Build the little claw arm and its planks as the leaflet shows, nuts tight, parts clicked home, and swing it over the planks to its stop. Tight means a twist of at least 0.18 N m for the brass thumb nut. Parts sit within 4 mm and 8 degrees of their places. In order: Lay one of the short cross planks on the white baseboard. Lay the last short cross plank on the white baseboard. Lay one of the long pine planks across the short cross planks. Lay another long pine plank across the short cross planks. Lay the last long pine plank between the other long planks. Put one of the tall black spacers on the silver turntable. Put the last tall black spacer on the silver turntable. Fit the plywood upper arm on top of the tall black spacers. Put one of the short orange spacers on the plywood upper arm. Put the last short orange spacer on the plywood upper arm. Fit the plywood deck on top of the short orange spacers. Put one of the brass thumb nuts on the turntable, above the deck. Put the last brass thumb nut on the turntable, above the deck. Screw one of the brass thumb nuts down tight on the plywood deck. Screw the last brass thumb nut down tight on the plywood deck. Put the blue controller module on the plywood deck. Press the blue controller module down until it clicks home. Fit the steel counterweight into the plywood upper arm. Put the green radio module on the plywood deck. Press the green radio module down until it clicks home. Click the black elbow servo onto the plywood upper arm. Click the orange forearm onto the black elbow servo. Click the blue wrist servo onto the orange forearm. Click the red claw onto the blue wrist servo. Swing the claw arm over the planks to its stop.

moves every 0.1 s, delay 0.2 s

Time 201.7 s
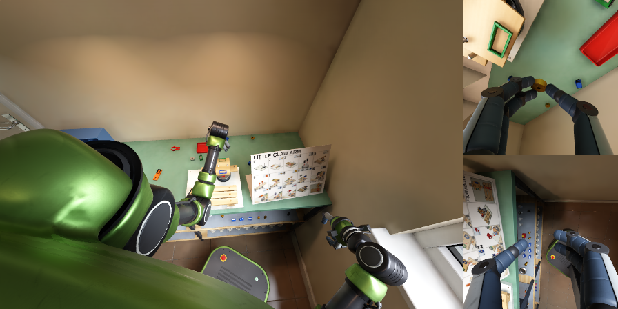C553 R596668283513597522521519404041t500470645i512528647m488529647e539655198 L488673393525595516443501582014t500516645i512482646m488488646e463654291

L482488445499500499500
L486495457
L492499474
Lt500495498i500504499
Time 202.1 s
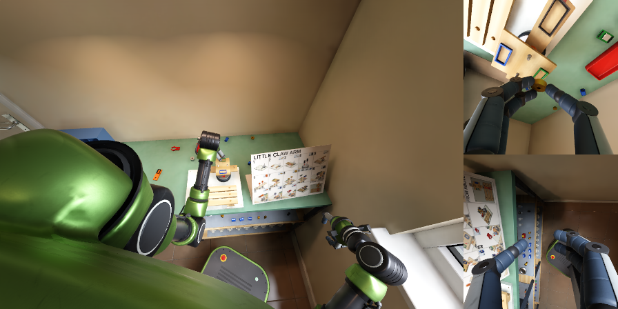C553 R596668283513597522521519404041t500470645i512528647m488529647e539655198 L481667373527595515443503582013t500516645i512482646m488488646e459657276

Lt500496499i500503500m500504499
hold
Li500504499
L499499498500500499500
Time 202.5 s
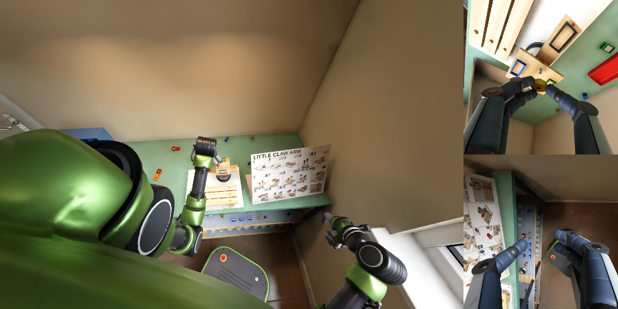C553 R597668284513597522521519404041t500470645i512528647m488529647e539655198 L480668368527595515443504582014t500516645i512482647m488487646e459657273

L498501498501500494500
L497503498503500488500
L496504499504500483500
L496504498505500482500
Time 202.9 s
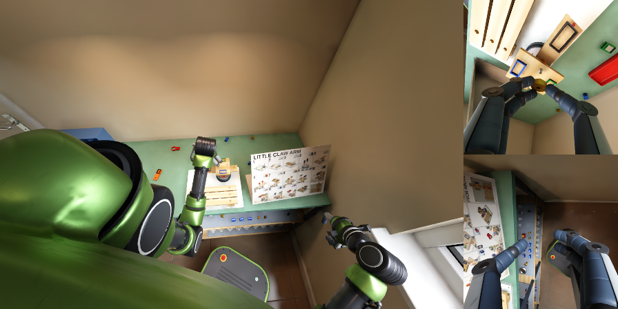C553 R596668283513597522521519404041t500470645i512528647m488529647e539655198 L480668368530594515443505582014t500516646i512482647m488488646e458657271

L497502499504500487500
hold
L500499499
hold
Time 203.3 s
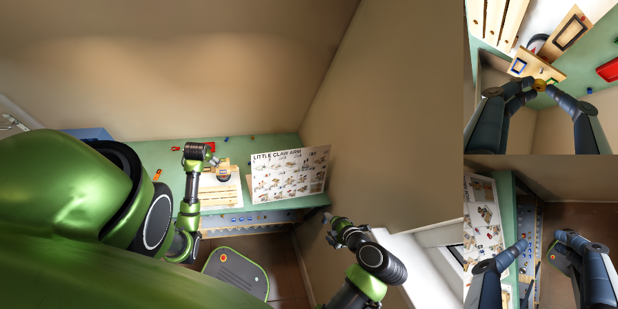C553 R597668284513597522521519404041t500470645i512528647m488529647e539655198 L479669368547586519445511583014t500516646i512482647m488488646e457658266

hold
L500504499500500499500
L500509499499500498500
L500511499
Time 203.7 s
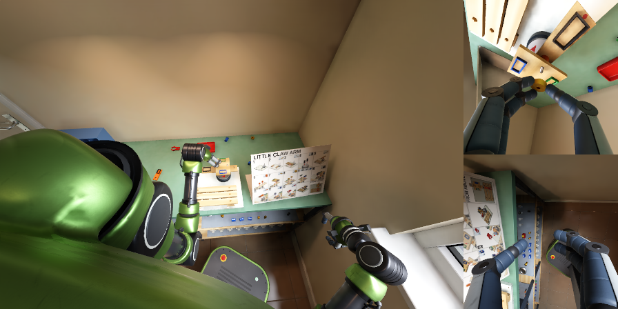C553 R597668283513597522521519404041t500470645i512528647m488529647e539655198 L479669368547586520445512583014t500516646i512482647m488488646e457658266

L500509499500500498500
L500506499
hold
hold
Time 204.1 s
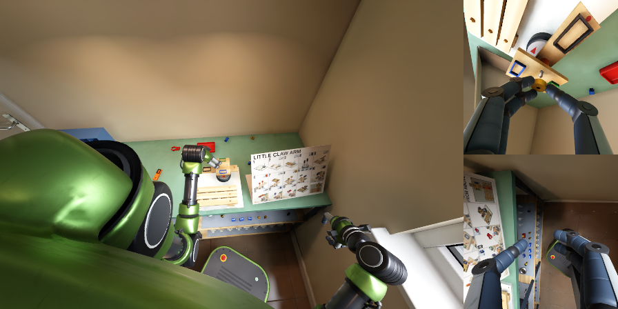C553 R597668284513597522521519404041t500470645i512528647m488529647e539655198 L480673368549585519445514583014t500516646i512482647m488488646e457658264

hold
hold
L500501499500500501500
L499502499
L499504499
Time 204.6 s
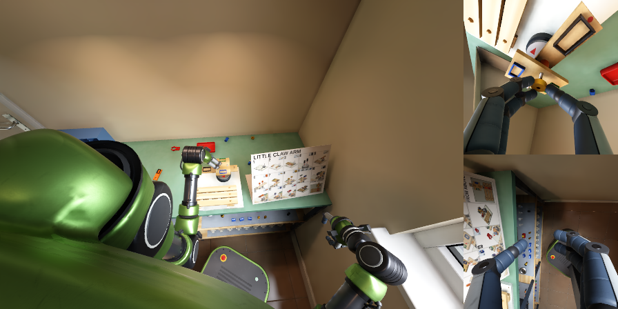C553 R597668284513597522521519404041t500470645i512528647m488529647e539655198 L479673368549585519445513582014t500516646i512482647m488488646e457658264

L499504499
L500505499
L500505499
L500505499
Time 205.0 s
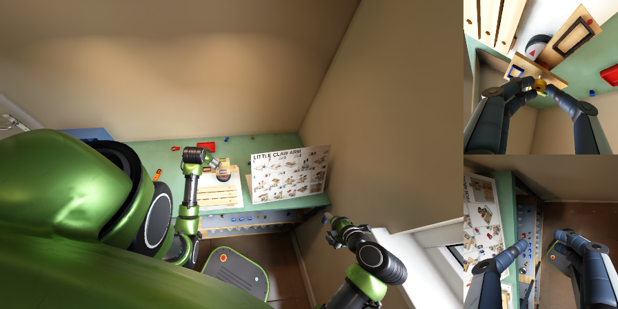C553 R597668284513597522521519404041t500470645i512528647m488529647e539655198 L479675368549585519445513583014t500516646i512482646m488488646e457658264

L500505499
hold
Lt500495498m500504498
L500499500t500494498i500505499
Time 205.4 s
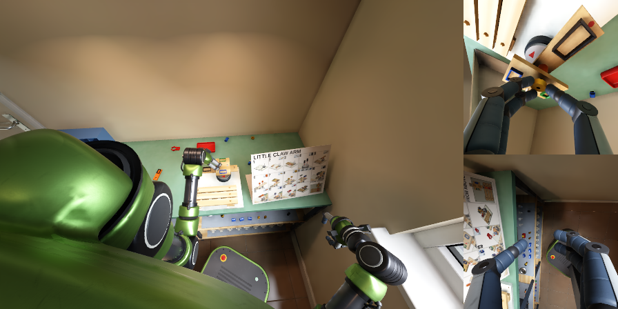C553 R597668284513597522521519404041t500470645i512528647m488529647e539655199 L479676369549585519445513583013t500516646i512482646m488488646e457658263

hold
Lm500505498
hold
hold
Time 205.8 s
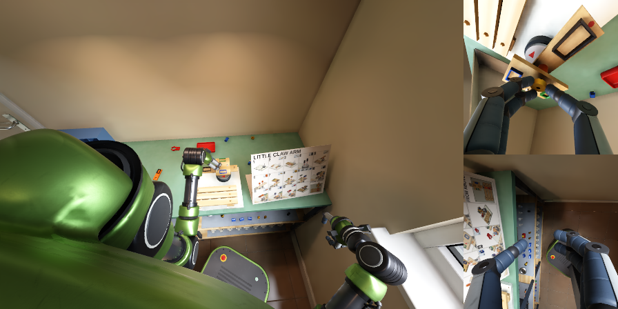C553 R597668284513597522521519404041t500470645i512528647m488529647e539655198 L479676368549585519445513582013t500515645i512482647m488488646e457658263

hold
Lt500497499i500504499m500503499
Lt500499500i500501500m500501500
Lt500501500i500499500m500499500
Lt500503500i500497500m500497500
Lt500504500i500496500m500496500
L500500499t500507500i500495500m500492500
Lt500508500i500493500m500490500
Li500496500
Li500499500
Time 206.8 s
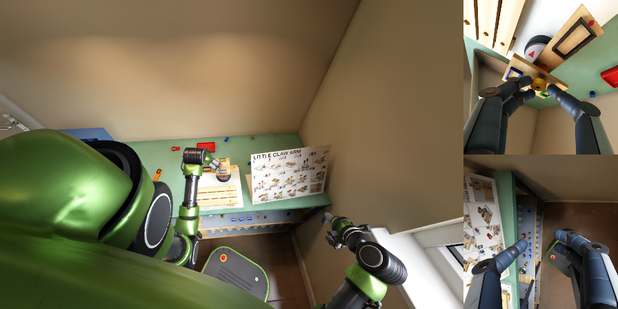C553 R597668284513597522521519404041t500470645i512528647m488529647e539655198 L479676369549585519445513583024t500521646i512476647m488482646e457658263

hold
L498497499500499500500t500503500i500499500m500497501
L491489500500497500500i500499500
L481482502499493499500t500503500i500498500m500496501
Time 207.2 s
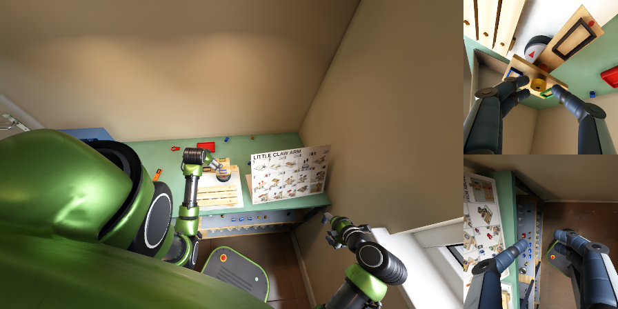C553 R597668284513597522521519404041t500470645i512528647m488529647e539655198 L479676368549585519445513582034t500526646i512474647m488476646e457658263

L469482504498488499500m500498500
L460487505496483498500
L454493505496480497500
L452496506496479497500
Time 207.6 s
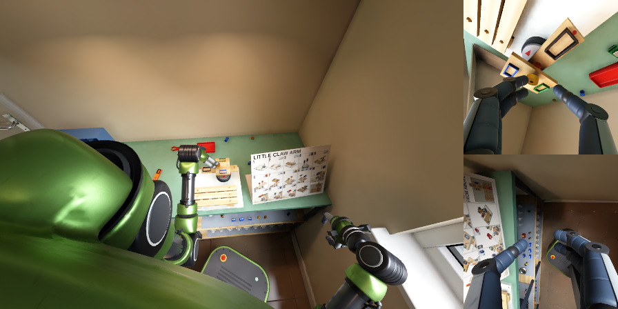C553 R597668284513597522521519404041t500470645i512528647m488529647e539655198 L470671370547585523436516575039t500529646i512472647m488473647e457658266

L452498506496479497500
L452499506496479496500
L453499506496479496500
L452499505497479495500
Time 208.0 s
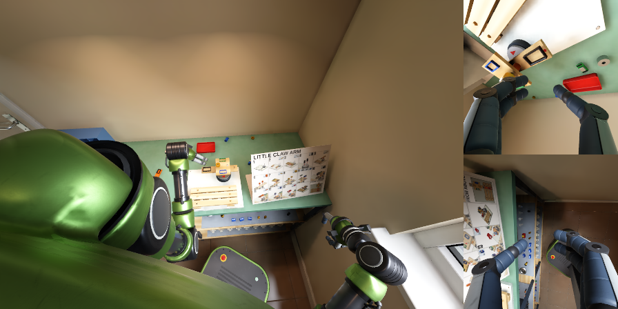C553 R597668284513597522521519404041t500470645i512528647m488529647e539655198 L454670372545584531420522556040t500529646i512472647m488473647e457657269

L452499505497479495500
L452499505497479495500
L453499506497479495500
L453499506497479494500
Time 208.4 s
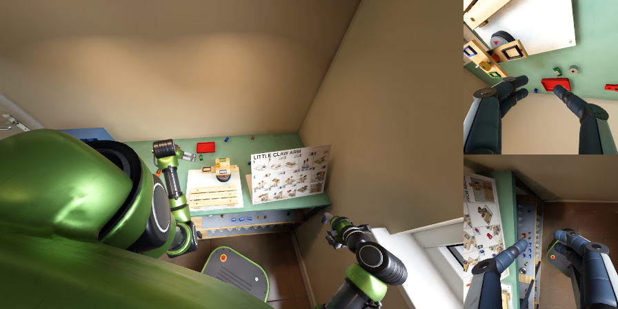C553 R597668283513597522521519404041t500470645i512528647m488529647e539655198 L437670375542582538411530533040t500529646i512472647m488473647e454657274

L453500506498479493500
L455500505498480493500
L461500505498483494500
L470499503499488495500
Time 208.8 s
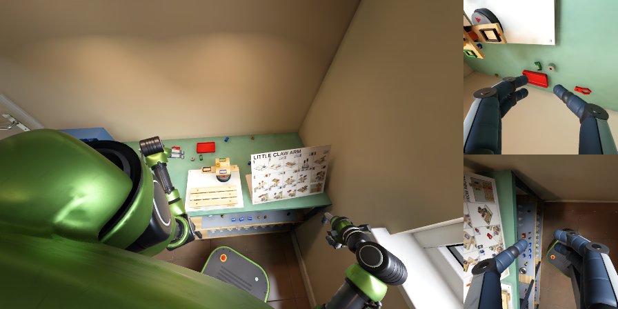C553 R597668283513597522521519404041t500470645i512528647m488529647e539655198 L421670377538580546408538510040t500529646i512472647m488473647e450656280

L483498501499493497500
hold
hold
L500499499
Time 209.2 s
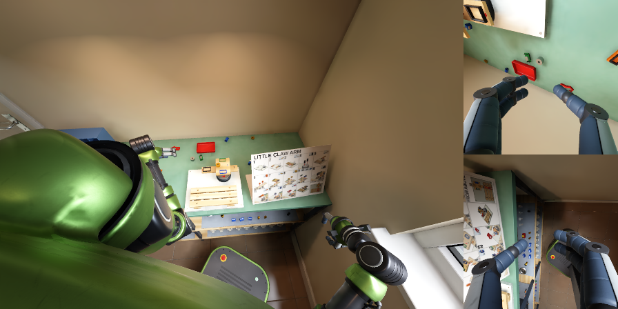C553 R597668283513597522521519404041t500470645i512528647m488529647e539655198 L414670378537579549409542499040t500529646i512472647m488473647e447655283

hold
B500500498
B500500489
B500500473
B500500456
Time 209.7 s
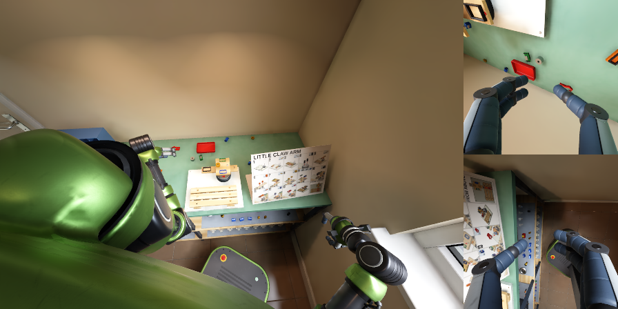C553 R597668283513597522521519404041t500470645i512528647m488529647e539655198 L413670378536580549409542499040t500529646i512472647m488473647e448655284

B501500443
B501500434
B500500430
B500500431
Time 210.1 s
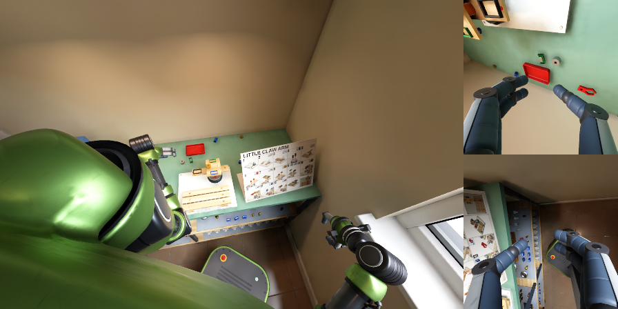C553 R597668284513597522521519404041t500470645i512528647m488529647e539655197 L413670378536579549409542499040t500529646i512472647m488473647e449655285

B501500438
B501500448
B500500463
B500500480
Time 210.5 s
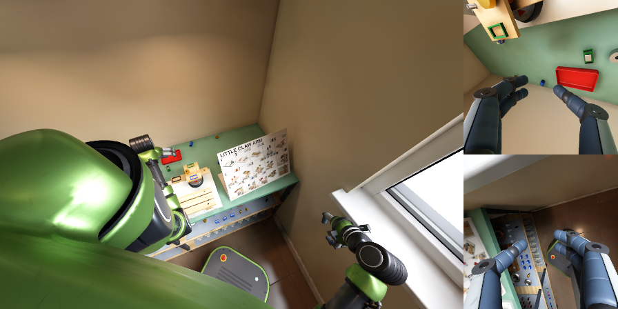C553 R597668284513597522521519404041t500470645i512528647m488529647e539655198 L413670378536580549409542499040t500529646i512472647m488473647e448655285

B500501489
B501502482
B502504466
B504506451
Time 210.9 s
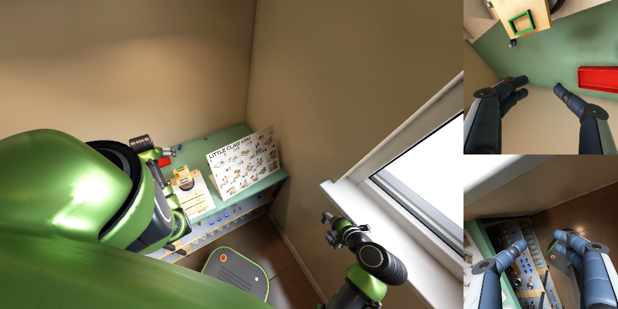C553 R597668283513597522521519404041t500470645i512528647m488529647e539655198 L413670378536580549409542499040t500529646i512472647m488473647e448655284

B504508439
B505509432
B505509430
B505509433
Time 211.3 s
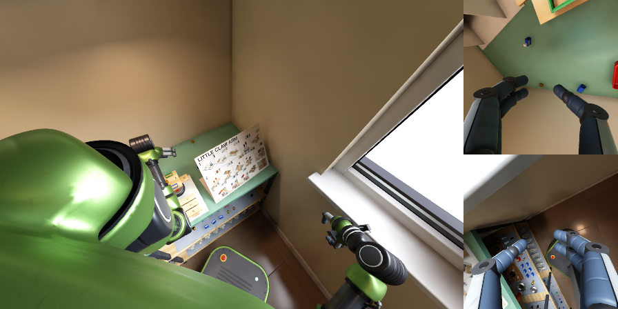C553 R597668283513597522521519404041t500470645i512528647m488529647e538655198 L413670378536580549409542499040t500529646i512472647m488473647e448655285

B504507441
B503506453
B502504469
B501502486
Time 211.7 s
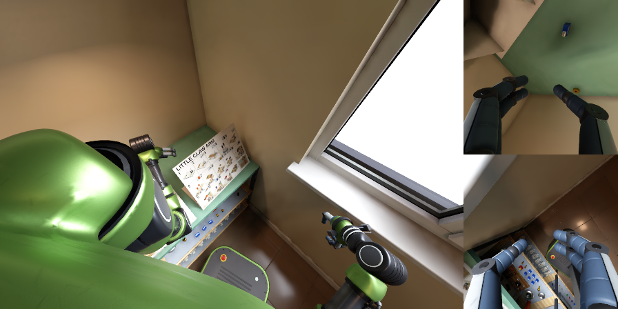C553 R597668283513597522521519404041t500470645i512528647m488529647e539655198 L414670378536580548409542499040t500529646i512472647m488473647e448655284

hold
hold
hold
hold
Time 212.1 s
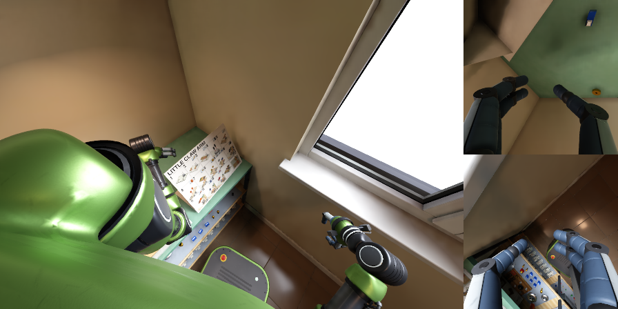C553 R597668283513597522521519404041t500470645i512528647m488529647e539655198 L413670378536580548409542499040t500529646i512472647m488473647e447655283

hold
L491504503500498495500
L481509507499495490500
L470516512497492485500
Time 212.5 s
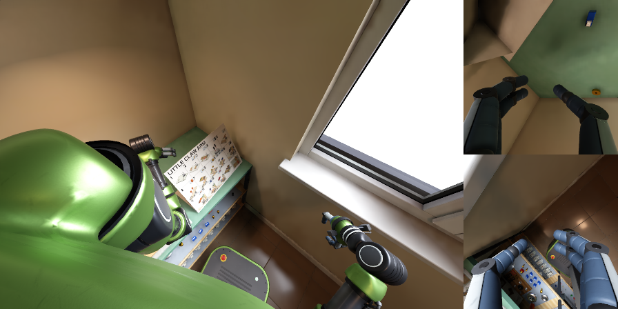C553 R597668283513597522521519404041t500470645i512528647m488529647e539655198 L413670379537579549410543498040t500529646i512472647m488473647e447655284

L464521517496490483500
L460526521494488483500
L459528523492487484500
L459528524490486486500
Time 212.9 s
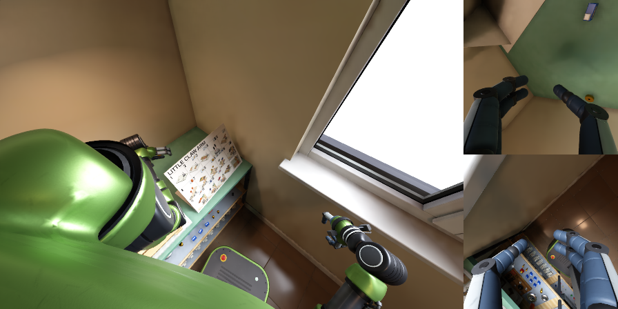C553 R597668283513597522521519404041t500470645i512528647m488529647e539655198 L402677384546573550420559487040t500529646i512472647m488473647e438652292

L460527524489485488500
L463526525487485493500
L466525524485486499500
L472520522483488506500
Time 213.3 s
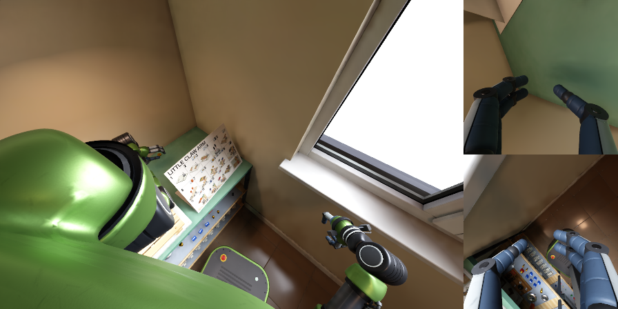C553 R597668283513597522521519404041t500470645i512528647m488529647e539655198 L388687393550572549435568467040t500529646i512472647m488472647e426643305

L479516519483491512500
L486510517484495516500
L491507515485498518500
L494503513487500519500
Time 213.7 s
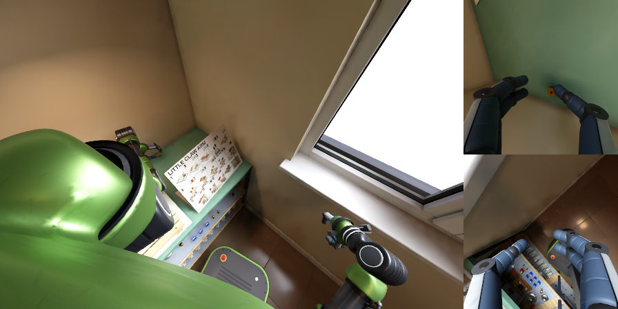C553 R597668283513597522521519404041t500470645i512528647m488529647e540655198 L380694399539583540435556449040t500529646i512472647m488472647e421635315

L495501512488502520500
L496500511491503521500
L497500511493503522500
L498503510496502522500
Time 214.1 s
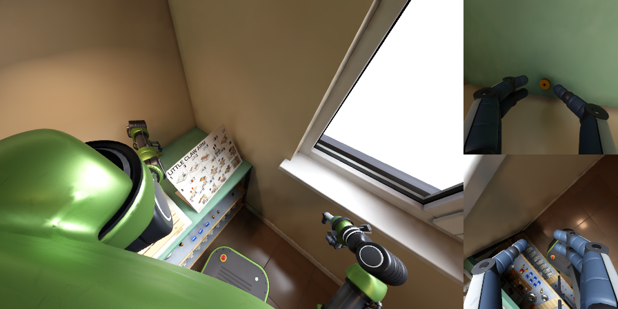C553 R597668283513597522521519404041t500470645i512528647m488529647e539655198 L377696404517596524424528442040t500529646i512472647m488472647e423626326

L499504509499502522500
L500504507501502519500
L500503505502502516500
L500501502502501510500
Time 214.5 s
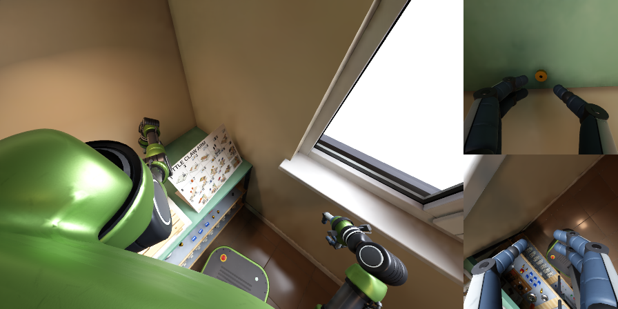C553 R597668283513597522521519404041t500470645i512528647m488529647e539655198 L375697408493597521418506444040t500529646i512472647m488472647e429627328

L500500500
hold
hold
hold
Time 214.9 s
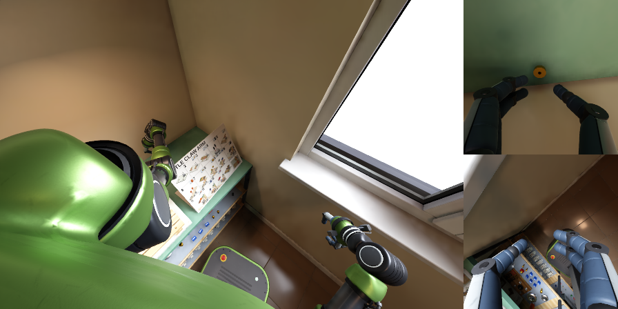C553 R597668283513597522521519404041t500470645i512528647m488529647e539655198 L375698409484596523417500444040t500529646i512472647m488472647e431629327

hold
L501499499
L502499499
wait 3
L501509497
L501518497
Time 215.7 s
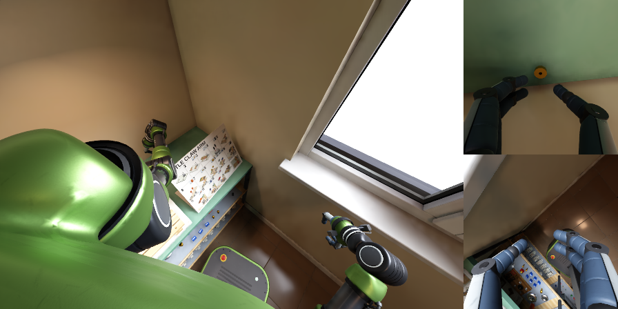C553 R597668283513597522521519404041t500470645i512528647m488529647e539655198 L375698409485596523417500444040t500529646i512472647m488472647e431629327

L501523497
L501520498
L501516499
L501512498
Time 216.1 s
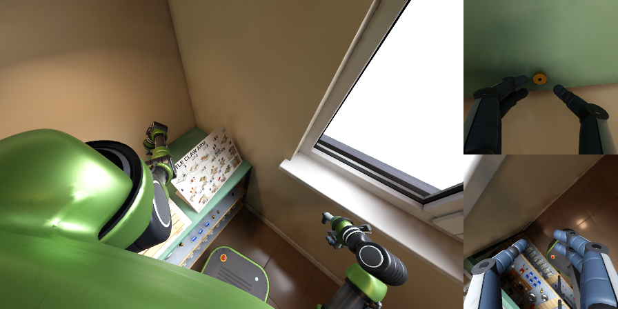C553 R597668283513597522521519404041t500470645i512528647m488529647e539655198 L375704409485596523417500444040t500529646i512472647m488472647e431628329

L501507499501501500500
hold
L500500498
L500500498500500500500t500496500i500504500m500505500
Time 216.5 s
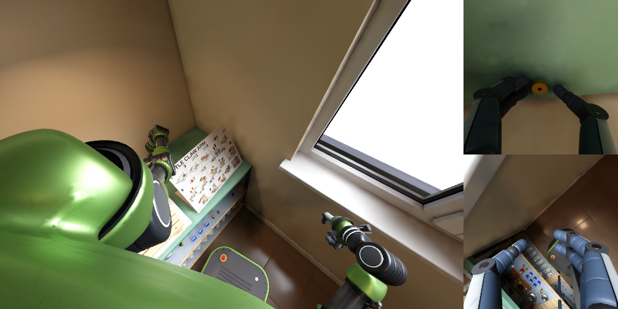C553 R597668283513597522521519404041t500470645i512528647m488529647e539655198 L376708409485596523417500445039t500529646i512472647m488472647e430627330

Lt500495500i500505500
Lt500495500m500505500
Lt500495500i500505500m500505500
Lt500495500i500505500m500505500
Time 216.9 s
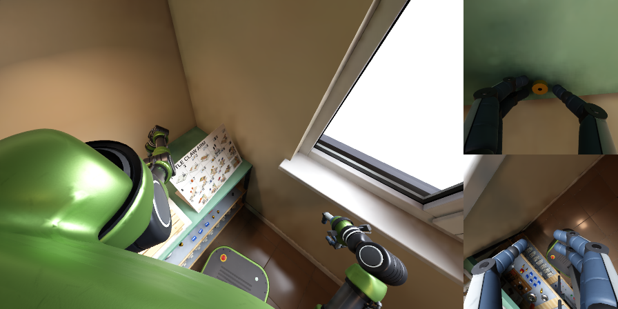C553 R597668283513597522521519404041t500470645i512528647m488529647e539655198 L376708409485596524417501445033t500526646i512474647m488476647e430627330

Lt500495500i500505500m500505500
Lt500495500i500505500m500505500
Lt500495500i500505500m500505500
Lt500499500i500505500m500501500
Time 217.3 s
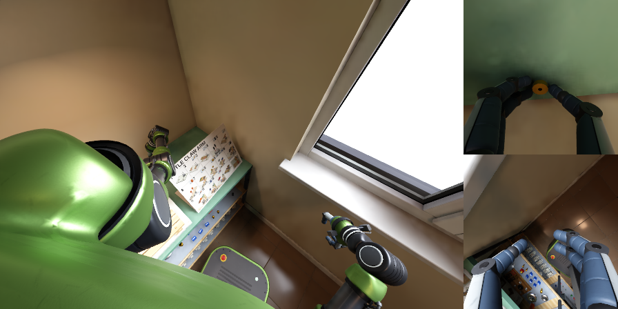C553 R597668283513597522521519404041t500470645i512528647m488529647e539655198 L376708409485596524417501445023t500520646i512478647m488481647e430627330

Li500505500
Li500505500
Li500505500
Li500505500
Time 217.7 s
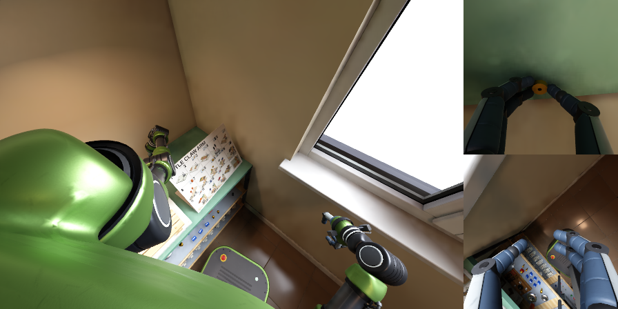C553 R597668283513597522521519404041t500470645i512528647m488529647e539655198 L376708409485596524417501445020t500519646i512482647m488482647e430627330

Li500505500
Lt500497499i500501499m500503499
Lt500494498i500503499m500505498
Lt500491497i500505498m500507498
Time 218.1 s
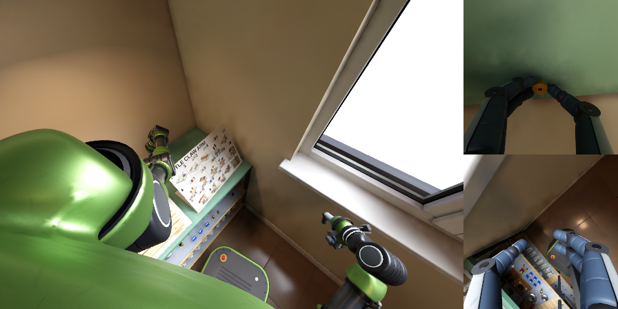C553 R597668283513597522521519404041t500470645i512528647m488529647e539655198 L376708409485596524417501445019t500519646i512485647m488482647e430627330

hold
Li500506498m500507498
hold
hold
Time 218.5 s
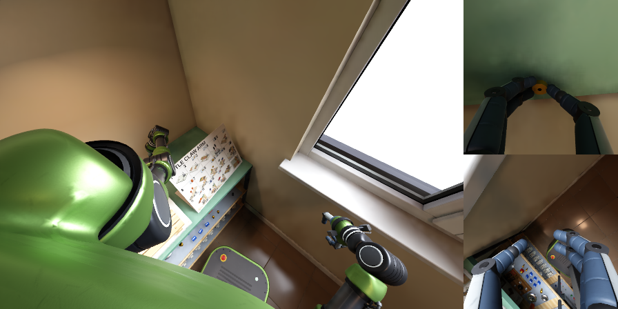C553 R597668283513597522521519404041t500470645i512528647m488529647e539655198 L376708409485596523417500445016t500517645i512485646m488482647e430627330

L500492498
L501485498499500500500
L504476499497501500500t500495498i500505498m500506498
L509472498493503499500t500497499i500504499
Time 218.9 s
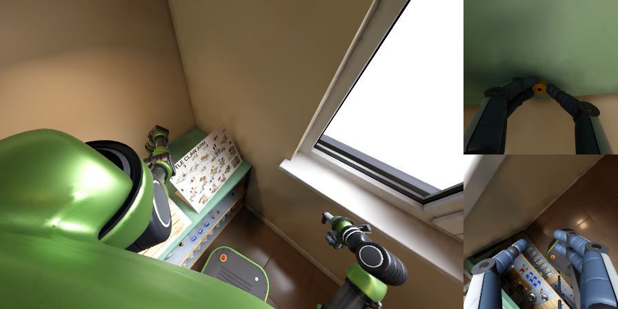C553 R597668283513597522521519404041t500470645i512528647m488529647e539655198 L376707408485596523417500445013t500516645i512486646m488485646e431628329

L515470498490504499500
L519469497486505499500
L524468497484507499500
L528465495482507498500
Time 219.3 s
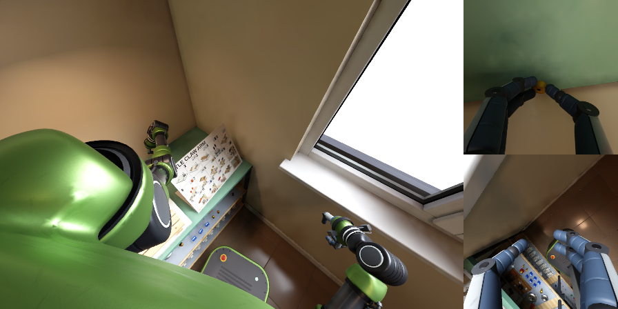C553 R597668283513597522521519404041t500470645i512528647m488529647e539655198 L379699408486598516415497448013t500516645i512486646m488485646e433627330

L533461493482508498500
L536457492482508499500t500496499i500505498
L538456489484509500500t500495499m500505498
L539456488486509501500
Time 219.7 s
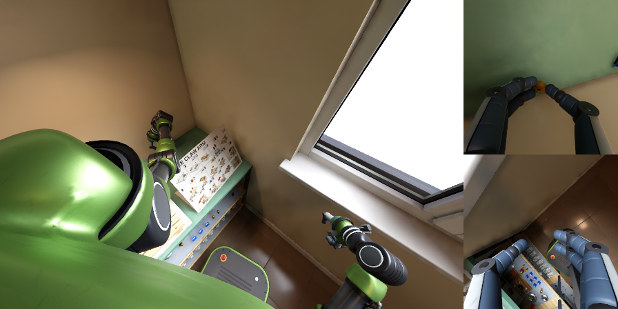C553 R597668283513597522521519404041t500470645i512528647m488529647e539655198 L387689407489599499411489456013t500516645i512486646m488485646e435625333

L540456485489510501500i500505498m500506498
L541457484492512500500i500506498
L540460480496514500500
L538465476500516501500
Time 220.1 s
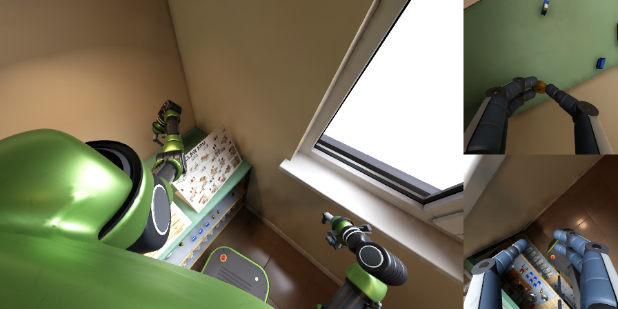C553 R597668283513597522521519404041t500470645i512528647m488529647e539655198 L402672402486597482406481470013t500516645i512486646m488485646e444628332

L532476471506517501500
L525486468510518501500
L519494467513517500500
L515497468515516500500
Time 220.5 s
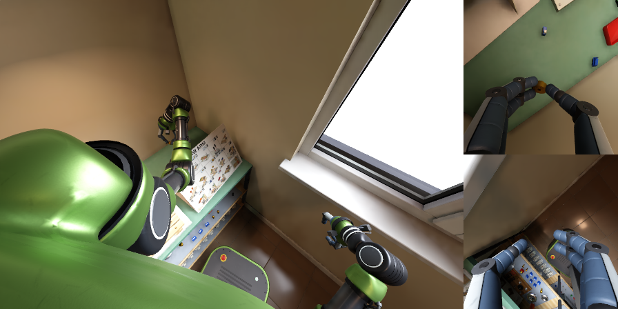C553 R596668283513597522521519404041t500470645i512528647m488529647e539655198 L414661395483598487403481488013t500516645i512487646m488485646e451640320

L513499468516515499500
L512499469516515499500i500504499m500505498
L511498473514512499500t500496499i500503500m500504499
L509497479512509499500
